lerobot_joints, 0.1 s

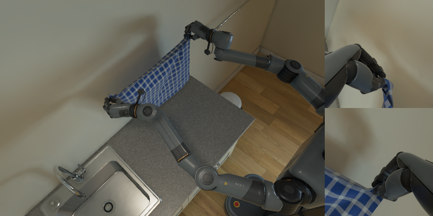R joints 88 38 -61 56 30 -39 57, 876 -128 1433, 69 5 -72, 72 3 69, 0, tips 14 39 124, 24 50 125, 6 51 126, -13 48 121. L joints 77 50 -54 50 11 -47 136, 878 410 1432, 94 -10 -33, -18 -96 -21, 0, tips 15 -39 123, 24 -52 125, 6 -51 126, -13 -47 121. Torso joints 783. Camera 250 567 2276, 42 -30 -86, -71 -70 -11
{"right_j1.pos": 88.3, "right_j2.pos": 38.2, "right_j3.pos": -60.5, "right_j4.pos": 56.0, "right_j5.pos": 29.5, "right_j6.pos": -39.0, "right_j7.pos": 56.6, "right_grip.pos": 0, "right_thumb_x.pos": 14.4, "right_thumb_y.pos": 38.9, "right_thumb_z.pos": 123.8, "right_index_x.pos": 23.7, "right_index_y.pos": 49.5, "right_index_z.pos": 124.6, "right_middle_x.pos": 5.6, "right_middle_y.pos": 51.1, "right_middle_z.pos": 125.6, "right_ring_x.pos": -12.6, "right_ring_y.pos": 47.8, "right_ring_z.pos": 121.1, "left_j1.pos": 77.4, "left_j2.pos": 49.9, "left_j3.pos": -53.9, "left_j4.pos": 49.6, "left_j5.pos": 10.7, "left_j6.pos": -47.3, "left_j7.pos": 136.2, "left_grip.pos": 0, "left_thumb_x.pos": 15.1, "left_thumb_y.pos": -38.9, "left_thumb_z.pos": 123.4, "left_index_x.pos": 23.9, "left_index_y.pos": -52.1, "left_index_z.pos": 124.9, "left_middle_x.pos": 5.6, "left_middle_y.pos": -51.0, "left_middle_z.pos": 125.8, "left_ring_x.pos": -12.6, "left_ring_y.pos": -47.4, "left_ring_z.pos": 121.3, "t1.pos": 782.9}

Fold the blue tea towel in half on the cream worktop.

{"right_j1.pos": 88.6, "right_j2.pos": 38.3, "right_j3.pos": -61.3, "right_j4.pos": 56.0, "right_j5.pos": 30.4, "right_j6.pos": -39.1, "right_j7.pos": 56.5, "right_grip.pos": 0, "right_thumb_x.pos": 21.6, "right_thumb_y.pos": 73.5, "right_thumb_z.pos": 106.7, "right_index_x.pos": 21.7, "right_index_y.pos": 28.4, "right_index_z.pos": 113.6, "right_middle_x.pos": 5.6, "right_middle_y.pos": 38.3, "right_middle_z.pos": 118.5, "right_ring_x.pos": -12.2, "right_ring_y.pos": 47.8, "right_ring_z.pos": 121.1, "left_j1.pos": 77.4, "left_j2.pos": 50.3, "left_j3.pos": -55.1, "left_j4.pos": 49.9, "left_j5.pos": 11.5, "left_j6.pos": -47.4, "left_j7.pos": 136.7, "left_grip.pos": 0, "left_thumb_x.pos": 21.1, "left_thumb_y.pos": -72.3, "left_thumb_z.pos": 106.1, "left_index_x.pos": 21.9, "left_index_y.pos": -32.5, "left_index_z.pos": 115.2, "left_middle_x.pos": 5.6, "left_middle_y.pos": -38.4, "left_middle_z.pos": 118.5, "left_ring_x.pos": -12.2, "left_ring_y.pos": -48.1, "left_ring_z.pos": 121.2, "t1.pos": 781.2}
